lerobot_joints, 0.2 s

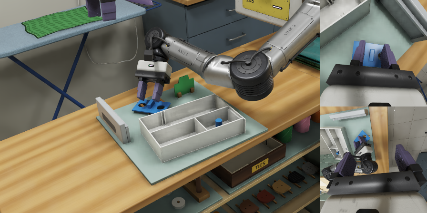R joints 112 28 -100 81 -72 84 51, 606 -123 295, 12 12 -99, 1 -99 -12, 94. L joints 66 8 -81 93 22 -114 -75, 561 10 61, 59 42 -69, 58 -82 0, 38. Torso joints 330. Base. Camera 1010 905 640, -40 -75 -53, -84 53 -11
{"right_j1.pos": 112.0, "right_j2.pos": 27.6, "right_j3.pos": -99.9, "right_j4.pos": 80.5, "right_j5.pos": -72.1, "right_j6.pos": 84.3, "right_j7.pos": 51.5, "right_grip.pos": 100, "left_j1.pos": 65.7, "left_j2.pos": 7.9, "left_j3.pos": -80.9, "left_j4.pos": 92.8, "left_j5.pos": 21.7, "left_j6.pos": -113.6, "left_j7.pos": -75.3, "left_grip.pos": 41, "t1.pos": 330.4, "forward.pos": 0.0, "left.pos": 0.0, "turn_left.pos": 0.0}

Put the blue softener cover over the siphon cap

{"right_j1.pos": 112.0, "right_j2.pos": 27.6, "right_j3.pos": -99.9, "right_j4.pos": 80.5, "right_j5.pos": -72.1, "right_j6.pos": 84.3, "right_j7.pos": 51.5, "right_grip.pos": 100, "left_j1.pos": 64.8, "left_j2.pos": 8.0, "left_j3.pos": -81.6, "left_j4.pos": 92.2, "left_j5.pos": 21.0, "left_j6.pos": -112.4, "left_j7.pos": -75.0, "left_grip.pos": 23, "t1.pos": 330.4, "forward.pos": -0.2, "left.pos": -0.1, "turn_left.pos": 0.0}
